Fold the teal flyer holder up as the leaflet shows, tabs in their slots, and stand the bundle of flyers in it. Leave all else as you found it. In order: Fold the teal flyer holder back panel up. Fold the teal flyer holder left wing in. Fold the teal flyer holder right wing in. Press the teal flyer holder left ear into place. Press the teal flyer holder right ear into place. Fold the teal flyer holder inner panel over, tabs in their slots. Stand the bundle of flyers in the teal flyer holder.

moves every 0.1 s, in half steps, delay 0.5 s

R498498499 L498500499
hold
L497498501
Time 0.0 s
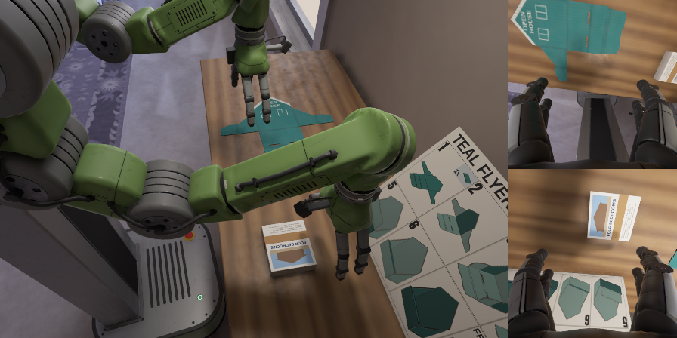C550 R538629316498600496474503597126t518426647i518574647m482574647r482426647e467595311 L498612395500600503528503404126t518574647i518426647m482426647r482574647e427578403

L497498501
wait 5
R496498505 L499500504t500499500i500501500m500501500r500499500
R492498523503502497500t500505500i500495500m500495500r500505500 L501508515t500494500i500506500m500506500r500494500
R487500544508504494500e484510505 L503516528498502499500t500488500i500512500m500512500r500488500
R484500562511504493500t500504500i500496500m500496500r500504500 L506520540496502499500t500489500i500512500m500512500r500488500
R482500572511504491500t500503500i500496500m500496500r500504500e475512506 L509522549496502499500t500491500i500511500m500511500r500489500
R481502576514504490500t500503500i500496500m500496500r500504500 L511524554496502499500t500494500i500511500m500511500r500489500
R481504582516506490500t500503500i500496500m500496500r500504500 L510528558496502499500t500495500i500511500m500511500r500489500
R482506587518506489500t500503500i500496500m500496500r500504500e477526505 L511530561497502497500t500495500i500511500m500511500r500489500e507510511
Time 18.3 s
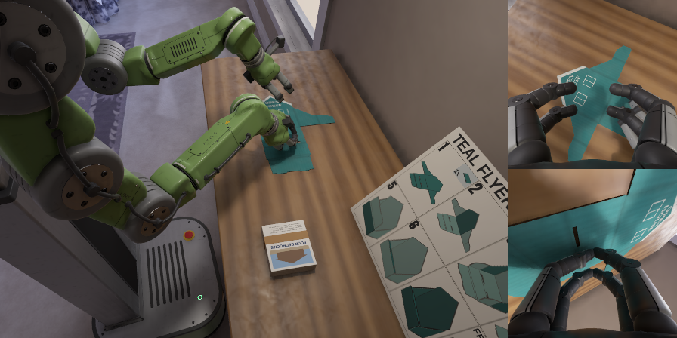C550 R526657410543577547487453588000t517497645i518507647m482506647r482495647e451612318 L517634437541585533559503419043t518530630i518471630m482471630r482529630e418599405

L495536534480486515500
L492538529480486515500
L494538525482488515500
L495538522485490514500
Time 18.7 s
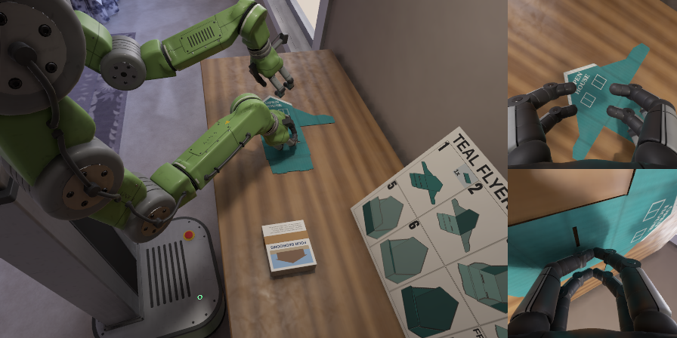C550 R526657410543577547487454588000t517497645i518507647m482506647r482495647e451612318 L516639445528593524566499425043t518530630i518471630m482471630r482529630e428597408

L492540518485490512500
L491544514489492509500
R496512499 L491546509491494508500
L492538506492494506500
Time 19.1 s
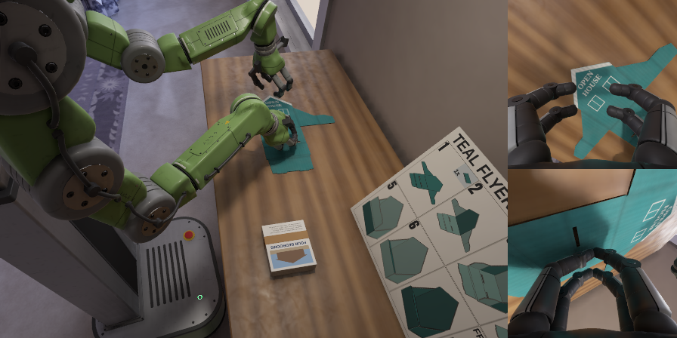C550 R526657410543577547487454588000t517497645i518507647m482506647r482495647e451612318 L515647452515598512574497433043t518530630i518471630m482471630r482529630e437596414

L492528504495496503500
L496516501
L498504499500500500500
hold
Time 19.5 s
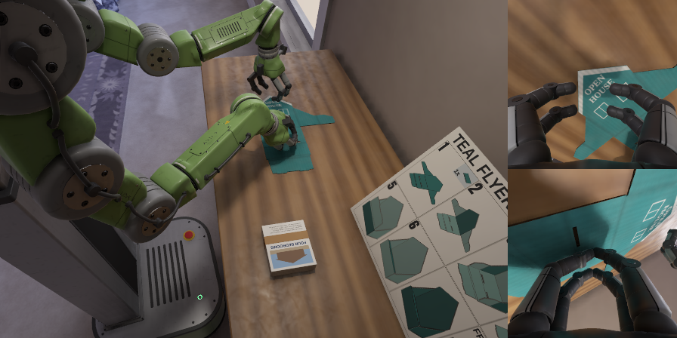C550 R526657410543577547487454588000t517497645i518507647m482506647r482495647e451612318 L513657456506600502578497438043t518530630i518471630m482471630r482529630e442596418

hold
hold
hold
L499500502
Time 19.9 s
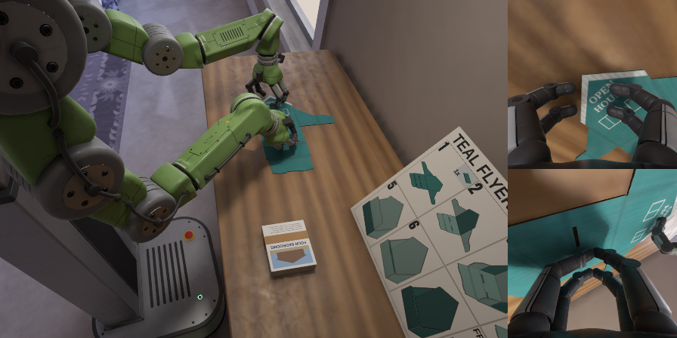C550 R526657410543577547487454588000t517497645i518507647m482506647r482495647e451612318 L512663456503600498580496440043t518530630i518471630m482471630r482529630e443596419

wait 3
L498502499
L500506500
L500506500
L500504500
L499504497i500500501
L501502496m500500501r500500501
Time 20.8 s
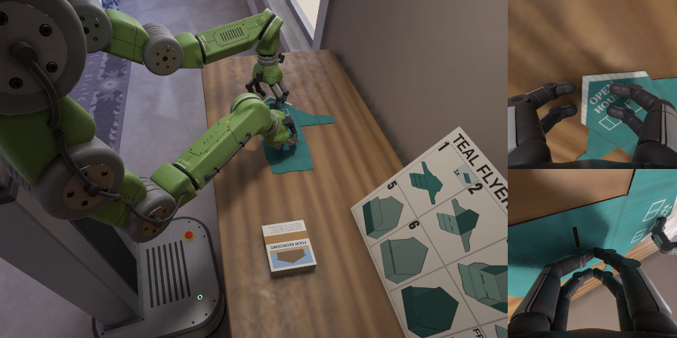C550 R526657410543577547487454588000t517497645i518507647m482506647r482495647e451612318 L512663457503600499580496440043t518530630i518471630m482471630r482529630e443596419

L503502497
L504502495i500500501
L504502493m500500501
L504502493
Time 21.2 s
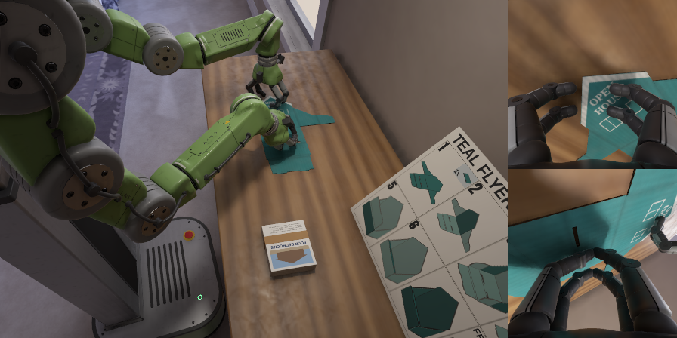C550 R526657410543577547487454588000t517497645i518507647m482506647r482495647e451612318 L512663457503600499580497440043t518530630i518471630m482471630r482529630e443597420

L504502495
L503502497i500500501
L503502497
Lm500501501
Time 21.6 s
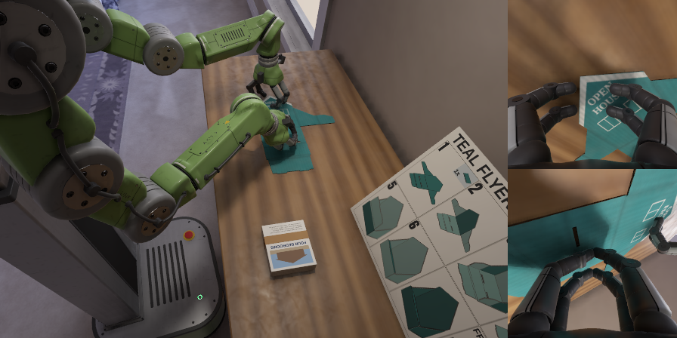C550 R526657410543577547487454588000t517497645i518507647m482506647r482495647e451612318 L513663456503600499580497440043t518530630i518471630m482471630r482529630e443596419

L501502498
hold
Lm500503500
hold
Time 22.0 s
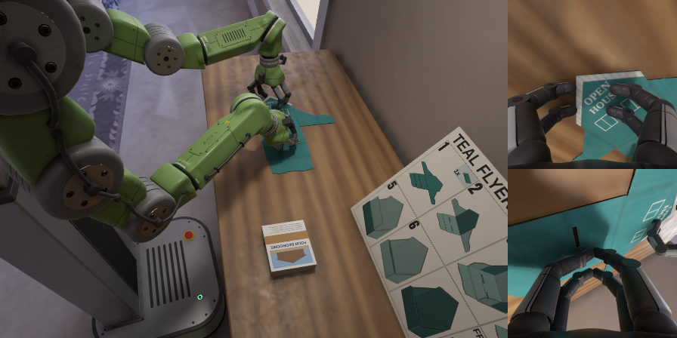C550 R526657410543577547487454588000t517497645i518507647m482506647r482495647e451612318 L514663455503600499580497440043t518530630i518471631m482469631r482529631e444596419

hold
L501502496i500500499
L503502497m500504500
L504502495
hold
L503500497502498501500
L503498497504498499500m500506499
L501494496504500499500
L501492496506500500500m500507499
L501490496508500501500m500507498
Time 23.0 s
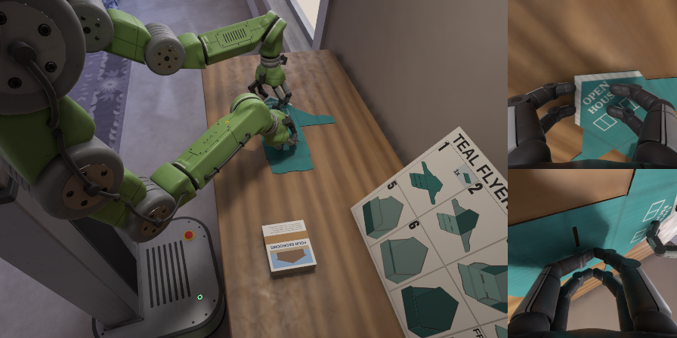C550 R526657410543577547487454588000t517497645i518507647m482506647r482495647e451612318 L514663455503600499580497440043t518530630i518471630m482468631r482529631e444596419

L501488496508500501500m500508498
L502488494508500501500
L502490494508498501500m500508497
L502490494506498502500
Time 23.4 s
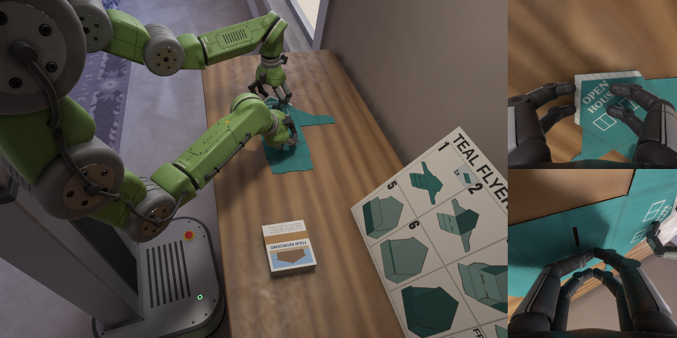C550 R526657410543577547487454588000t517497645i518507647m482506647r482495647e451612318 L514662455502600503580500440043t518530630i518470630m482469632r482529631e444596418

L502492494504500501500
Lm500509496
hold
L501498496500498500500
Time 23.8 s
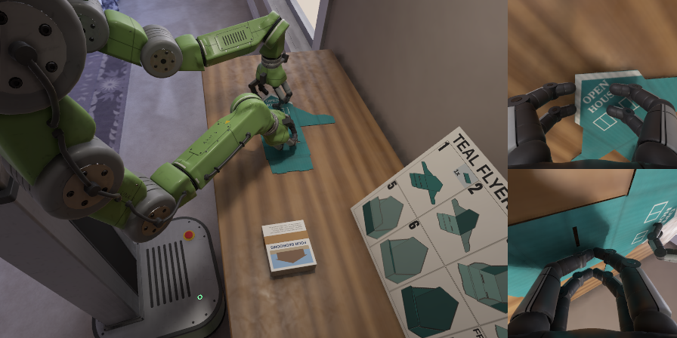C550 R526657410543577547487454588000t517497645i518507647m482506647r482495647e451612318 L514660455502600509580504440043t518530630i518470630m482469632r482529631e443596417

Lm500510496
Li500503502
Lm500506498
hold
Li500503502
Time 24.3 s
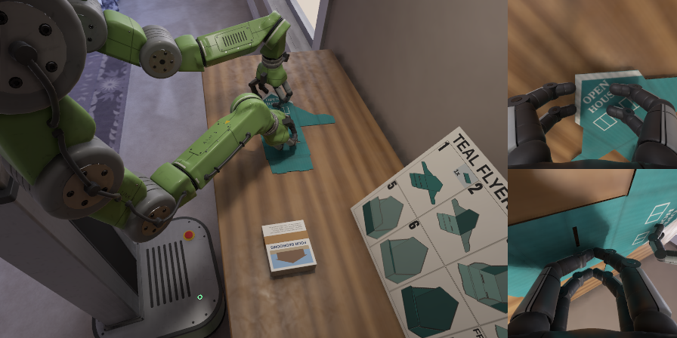C550 R526657410543577547487454588000t517497645i518507647m482506647r482495647e451612318 L514659455501599511580506440042t518530630i518472631m482470631r482529631e443596416

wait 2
Li500503501
Li500503501
L501498498i500503501
L501498498i500503501
Li500503501
Li500503501
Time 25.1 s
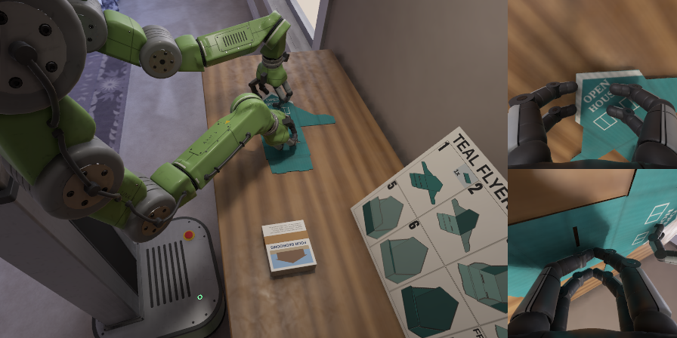C550 R526657410543577547487454588000t517497645i518507647m482506647r482495647e451612318 L514659454501599511580506440042t518530630i518472635m482473630r482529631e443596416

Li500503501
Li500502501
L501498498502502501500i500501501
Li500500501
L499498497502504501500i500499501
L499496497504506501500i500497501
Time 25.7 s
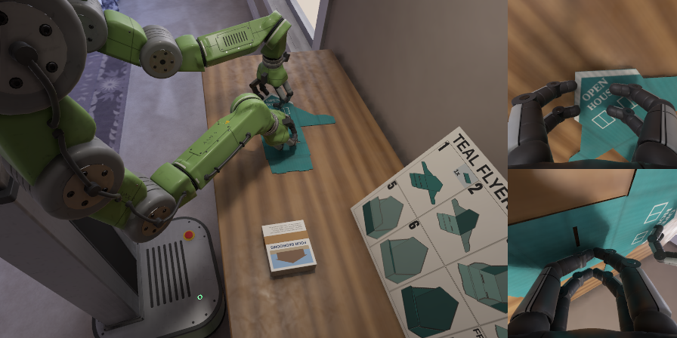C550 R526657410543577547487454588000t517497645i518507647m482506647r482495647e451612318 L515659454501599511580506440043t518529630i518471638m482475629r482529631e443596416

L499494497504506501500i500496501
L498494499504504499500
L498496499504504499500i500497501
L500498500504504501500i500498501
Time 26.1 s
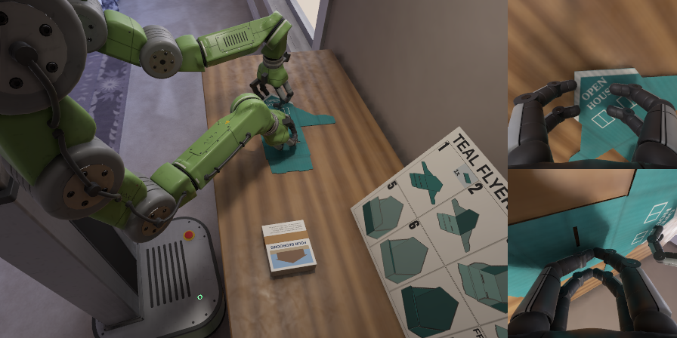C550 R526657410543577547487454588000t517497645i518507647m482506647r482495647e451612318 L515659454501599512579507439043t518529630i518470640m482475629r482529631e443596416

hold
Li500498501
L498498499
Li500498501
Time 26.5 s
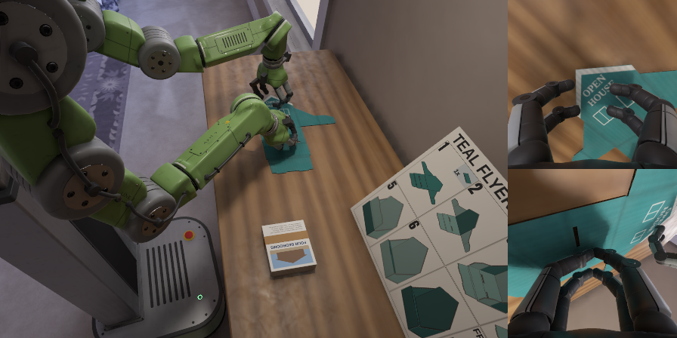C550 R526657410543577547487454588000t517497645i518507647m482506647r482495647e451612318 L515658454501599515577509436047t518529630i518467641m482475629r482529631e442596415

Li500498496m500496501
L497500501498498499500i500504488
L497502501496494499500t500499500i500502497m500497501r500499499
L497502503494492498500t500496499i500501503m500503499r500495498
L496500505494492498500t500500501i500504496m500499500r500501500
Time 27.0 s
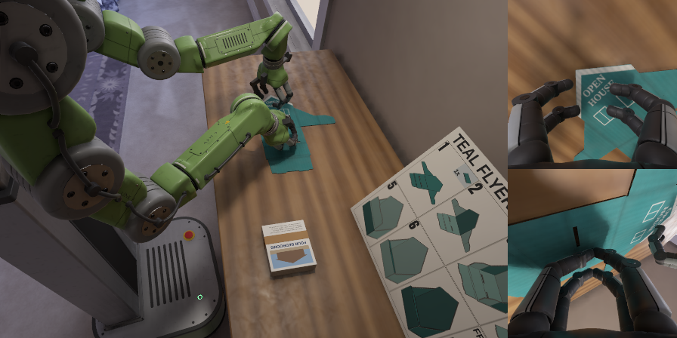C550 R526657410543577547487454588000t517497645i518507647m482506647r482495647e451612318 L515658454501599516576510436050t518530630i518464642m482475629r482529631e442596415

L496500507492492497500t500501500r500501500
L496502507492492497500
L496502505492492499500
L494502506492492499500
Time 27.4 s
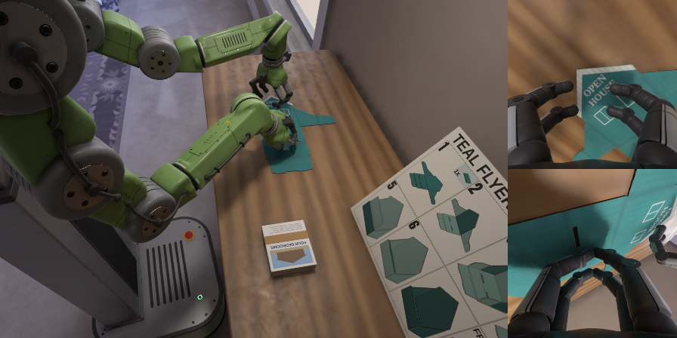C550 R526657410543577547487454588000t517497645i518507647m482506647r482495647e451612318 L514658454501599514578509438047t518529630i518466636m482472630r482529630e442596415

L494502506492490497500
L494502506492490497500
L496502507492492497500
L496502505494494498500
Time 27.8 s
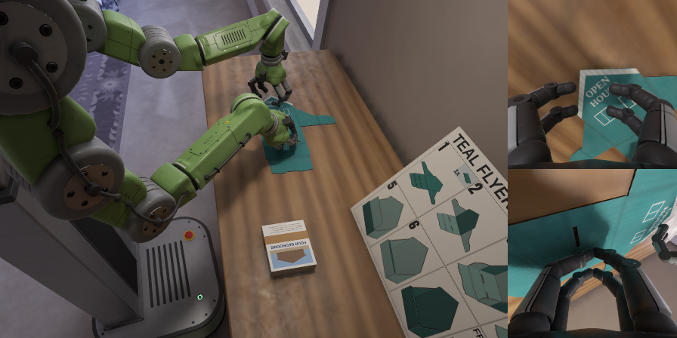C550 R526657410543577547487454588000t517497645i518507647m482506647r482495647e451612318 L514658455502600509582504442042t518529630i518471631m482472630r482529630e443596417

L496500505496494499500
L497500503496494499500
hold
hold
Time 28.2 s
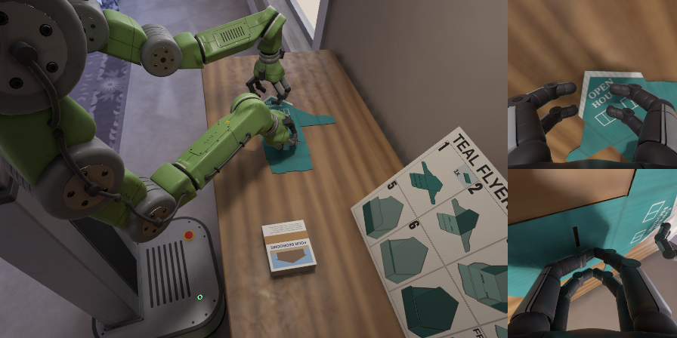C550 R526657410543577547487454588000t517497645i518507647m482506647r482495647e451612318 L512659456502600503586499448042t518529630i518471631m482471630r482529630e442596419

hold
L500504500
L500510500
L500512500
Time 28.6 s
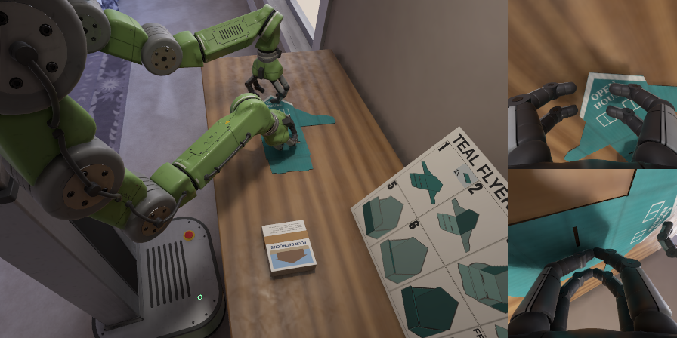C550 R526657410543577547487454588000t517497645i518507647m482506647r482495647e451612318 L512659457503600500588497452042t518529630i518471631m482471630r482529630e442596419

L498512499
L498510499
hold
L500502500
hold
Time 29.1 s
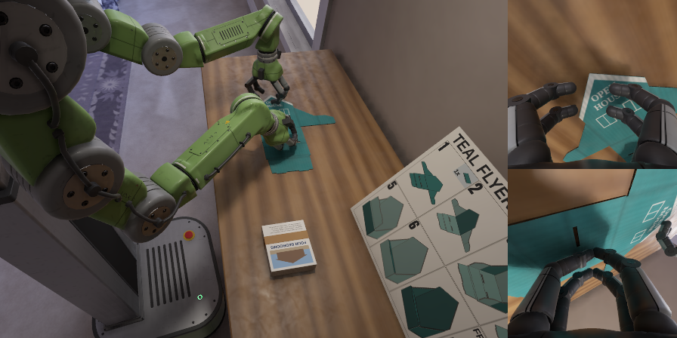C550 R526657410543577547487454588000t517497645i518507647m482506647r482495647e451612318 L512661457503600500588497452042t518529630i518471631m482471630r482529630e442597419

hold
hold
hold
L498504499
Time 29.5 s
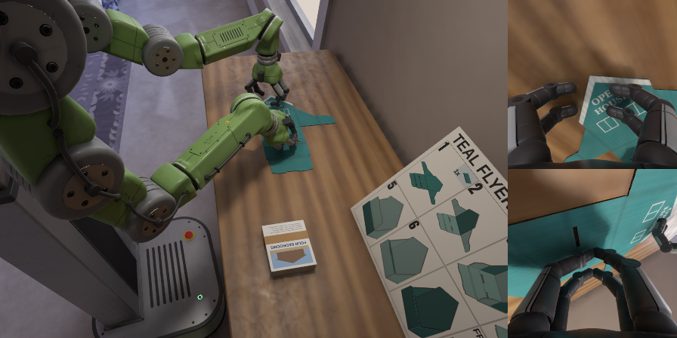C550 R526657410543577547487454588000t517497645i518507647m482506647r482495647e451612318 L512662457503600500588497452042t518529630i518471631m482471630r482529630e442597419

L501506498
hold
L503502497
L504502495r500501501
L504502493m500500501
L504502495
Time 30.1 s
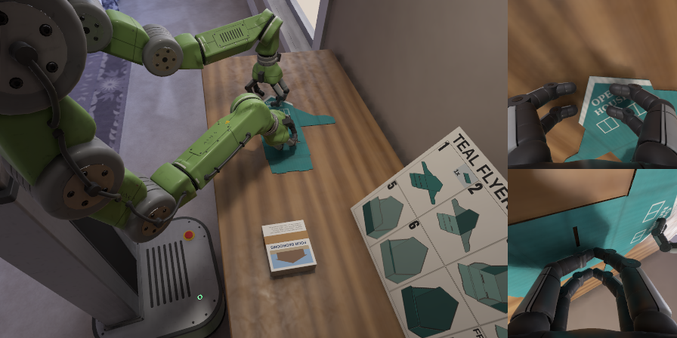C550 R526657410543577547487454588000t517497645i518507647m482506647r482495647e451612318 L512663457503600500588497452042t518529630i518471630m482471630r482529630e443597419

L504502495m500499501
L504502495r500502501
L503502497
Lm500501501r500502501
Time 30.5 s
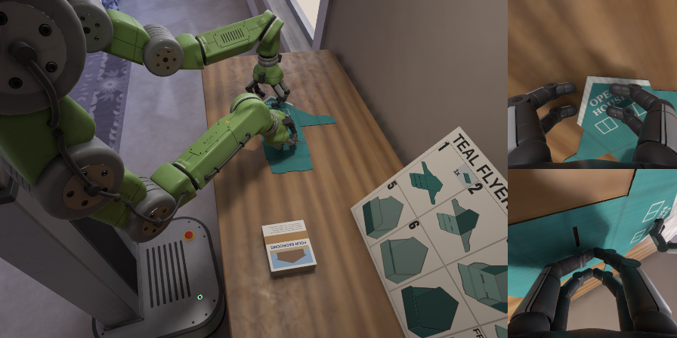C550 R526657410543577547487454588000t517497645i518507647m482506647r482495647e451612318 L513663457503600500588497452042t518529630i518471630m482471630r482528630e443597419

hold
Lm500502501
hold
Lm500503501
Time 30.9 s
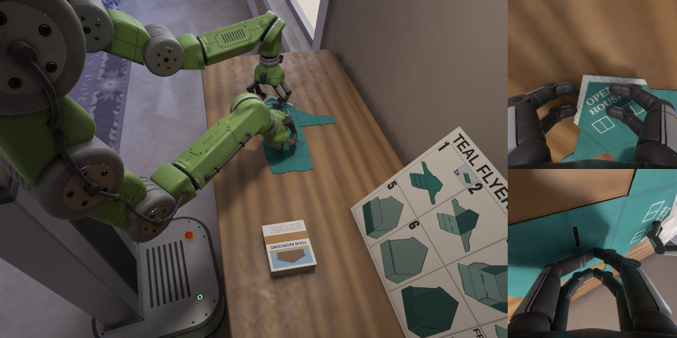C550 R526657410543577547487454588000t517497645i518507647m482506647r482495647e451612318 L514663456503600500588497452042t518529630i518471630m482470630r482529630e444597419

L501502498
hold
Lm500504500
hold
L501504496
Lm500505500
L502502494r500500501
Lr500499500
L501500496m500506499
L501498496504498499500m500507499
L501494496508498501500
L502490494508500501500m500508498
L502488494508500501500
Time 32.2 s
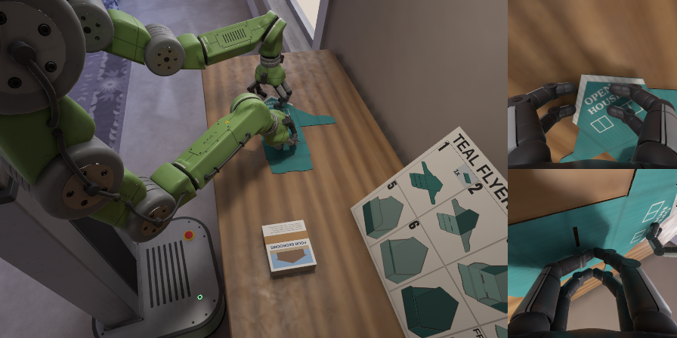C550 R526657410543577547487454588000t517497645i518507647m482506647r482495647e451612318 L514663456503600500588497452043t518529630i518471630m482468631r482530631e444597419

L502488494508498501500m500509497
L502488494508498501500
L502488494508500501500
L502490494508500501500m500510496
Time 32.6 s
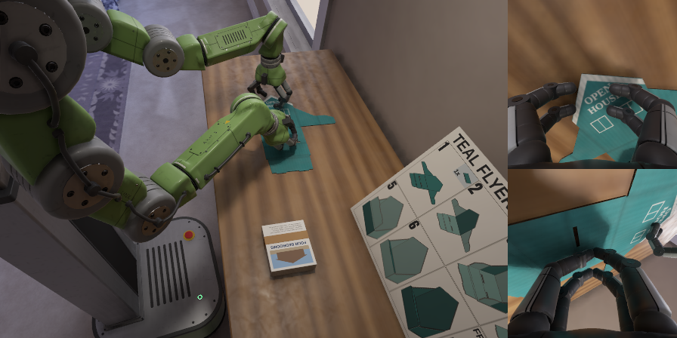C550 R526657410543577547487454588000t517497645i518507647m482506647r482495647e451612318 L514662456503600505588500452043t518529630i518471630m482468632r482529631e443597418

hold
L502496494m500510496
L502496494500498500500m500510496
hold
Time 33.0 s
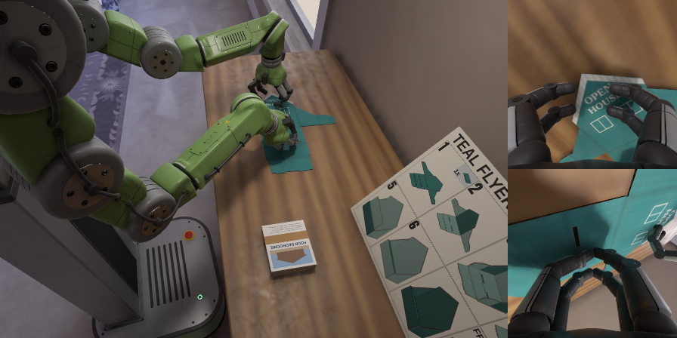C550 R526657410543577547487454588000t517497645i518507647m482506647r482495647e451612318 L514660455502599511587504451043t518529630i518471630m482469632r482529631e443597416

Lm500511495
Li500503502m500507498
hold
hold
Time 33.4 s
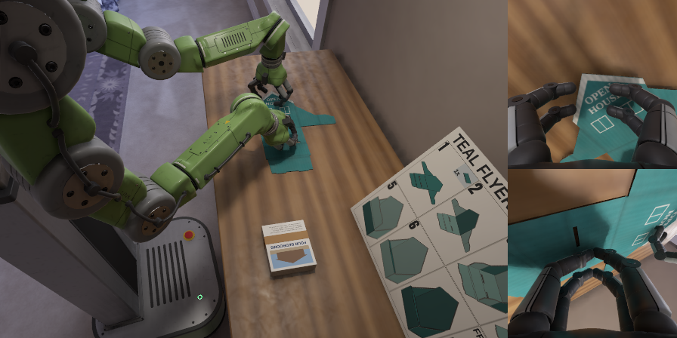C550 R526657410543577547487454588000t517497645i518507647m482506647r482495647e451612318 L514659455502599513587505452043t518529630i518471630m482469632r482529631e442597416

L501498496i500503501
Li500503501m500507497
Lm500505498
Li500503501
Li500503501
Li500503501
Li500503501
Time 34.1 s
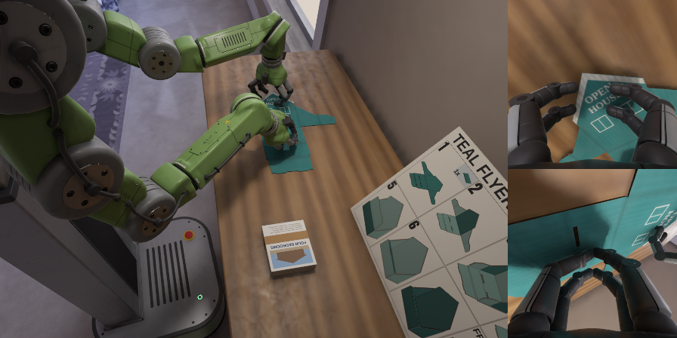C550 R526657410543577547487454588000t517497645i518507647m482506647r482495647e451612318 L514659455501599513587505452038t518529630i518476633m482469632r482529631e442597416

Li500503501
Li500503501
Li500503501
Li500497500
Li500494502
Li500494502
Li500494502
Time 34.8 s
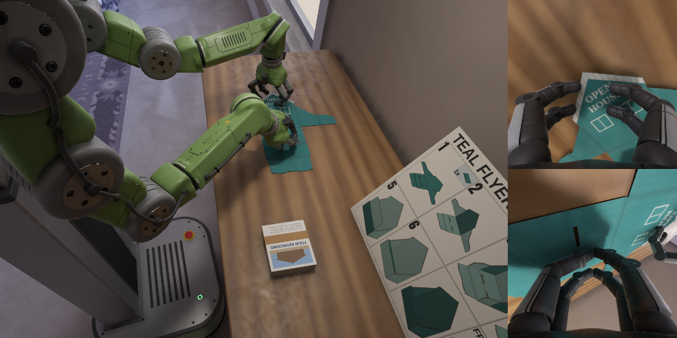C550 R526657410543577547487454588000t517497645i518507647m482506647r482495647e451612318 L514659455501599513588505452037t518529630i518477636m482470631r482529631e442597416

Li500494502
Li500493502
Li500496502
Li500497502
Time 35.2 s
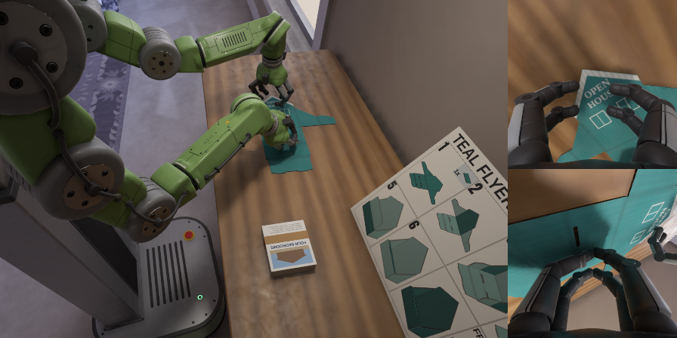C550 R526657410543577547487454588000t517497645i518507647m482506647r482495647e451612318 L515659455502599513588505452042t518529630i518472638m482474630r482529631e442597416

hold
Li500498502
Li500498501
Li500498501
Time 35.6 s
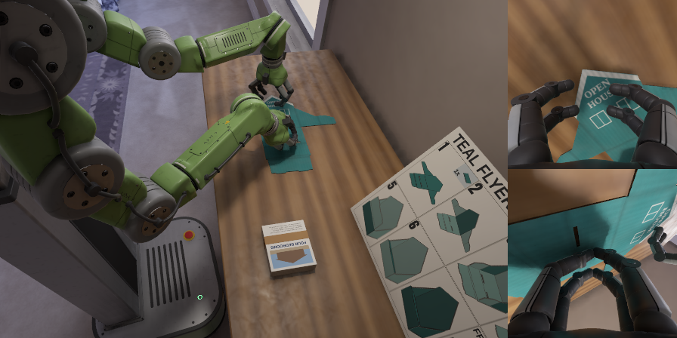C550 R526657410543577547487454588000t517497645i518507647m482506647r482495647e451612318 L515659455502599513588505452050t518529630i518464641m482474630r482529631e442597416

Li500498501
Li500503502
Li500503502
hold
Li500503502
hold
Li500503502
Li500504501
Li500505501
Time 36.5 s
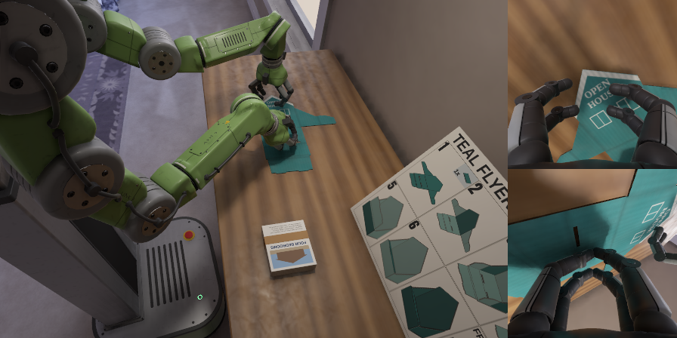C550 R526657410543577547487454588000t517497645i518507647m482506647r482495647e451612318 L515659455502599513588505452049t518529630i518465646m482474630r482529631e442597416

Li500506500
Li500505500
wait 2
L496498501503500497500
L492498504507500492500
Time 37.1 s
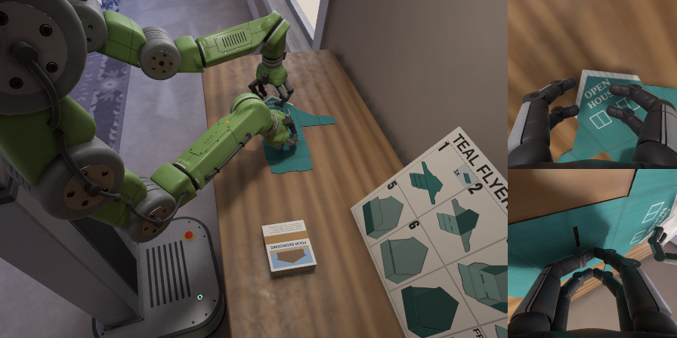C550 R526657410543577547487454588000t517497645i518507647m482506647r482495647e451612318 L515659455502599513588505452043t518529630i518470647m482474630r482529631e442597416

L490496505508502488500
L490496505511502487500
L491498503513502485500
L491500501514502484500
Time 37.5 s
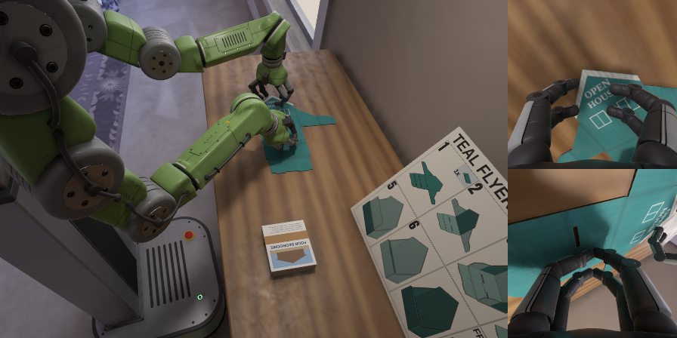C550 R526657410543577547487454588000t517497645i518507647m482506647r482495647e451612318 L514659455502599514588505452040t518529630i518473647m482474630r482529631e442597415

L494500500514502484500
L494500500514502484500
L496504499515500486500
L497508497516500490500
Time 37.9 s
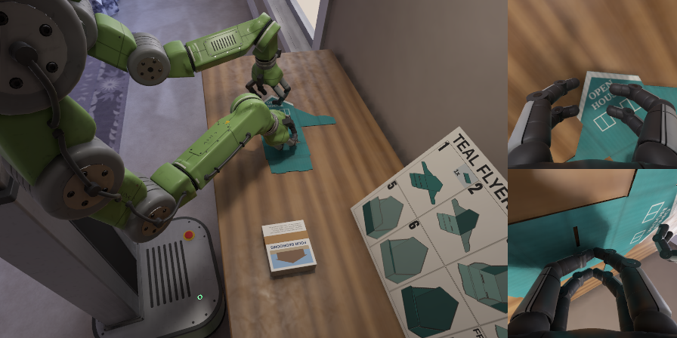C550 R526657410543577547487454588000t517497645i518507647m482506647r482495647e451612318 L513658456512597522587500451040t518529630i518473647m482474630r482529631e434600412

R497514497 L499508497515500492500
L499508497511500493500
L499504497506500496500
hold
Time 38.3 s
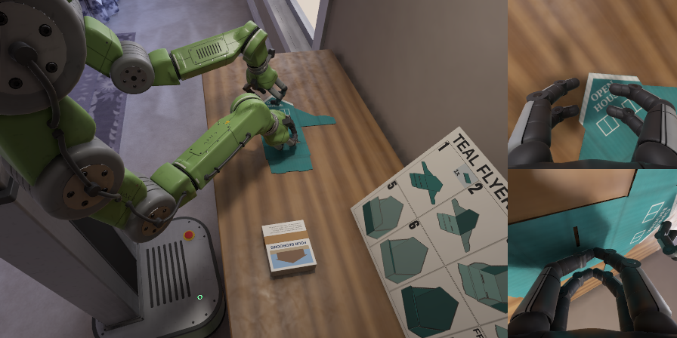C550 R526657410543577547487454588000t517497645i518507647m482506647r482495647e451612318 L512658456523592532587495450040t518529630i518473647m482474630r482529631e425603408

hold
hold
L498504499
L500508500
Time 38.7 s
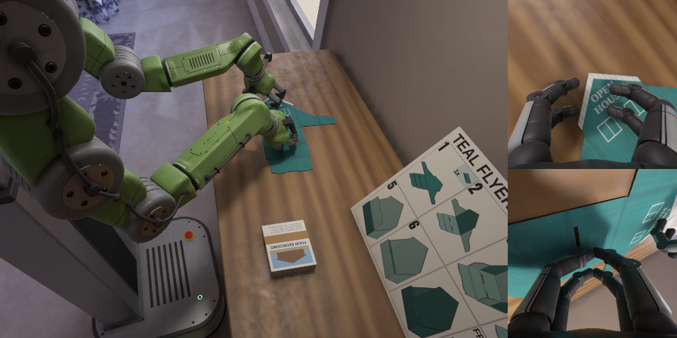C550 R526657410543577547487453588000t517497645i518507647m482506647r482495647e451612318 L512659456528588539586495450040t518529630i518473647m482474630r482529631e421604406

L500508500
hold
L501504498
L501504496
L501504496r500501500
